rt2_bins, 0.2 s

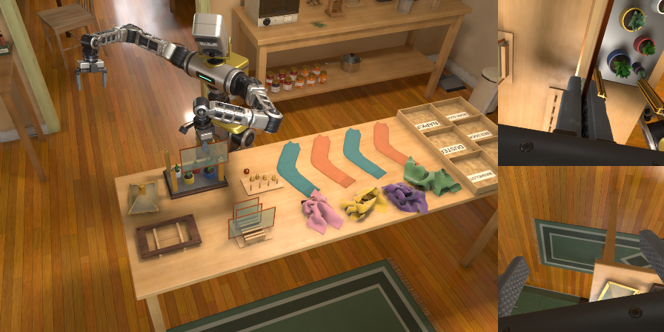R 446 -429 316, 28 9 -96, -93 27 -24, 110. L 428 272 300, 0 1 -100, -53 -85 -1, 3. Base. Camera 1357 1179 1449, -58 -42 -69, -61 79 3

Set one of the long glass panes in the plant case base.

0 128 128 128 128 128 128 0 121 93 127 128 126 127 255 128 128 128
